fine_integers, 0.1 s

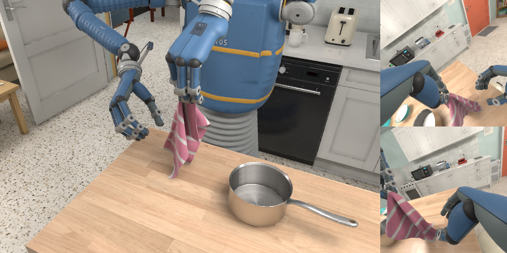R 673 -50 121, 16 76 -64, 98 -21 0, 50, tips 26 37 198, 37 112 199, 7 113 199, -22 113 194. L 699 103 295, -1 0 -100, -99 13 1, 0, tips 25 -63 198, 37 -84 201, 8 -81 199, -22 -81 194. Camera 1427 462 737, -74 -35 -57, -43 90 1
67289,-5004,12129,-18951,-15356,-8967,4980,2650,3698,19755,3681,11212,19931,742,11324,19935,-2213,11283,19374,69925,10346,29502,20597,-23563,-71,0,2518,-6253,19827,3650,-8405,20067,758,-8091,19853,-2176,-8097,19387

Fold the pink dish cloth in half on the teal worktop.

66639,-4125,11919,-19206,-14849,-9349,4893,2701,4206,19651,3682,11074,19876,692,11194,19883,-2215,11158,19376,69948,10344,29457,20602,-23572,-82,0,3007,-9655,18463,3546,-6219,19173,802,-7414,19516,-2177,-8170,19387
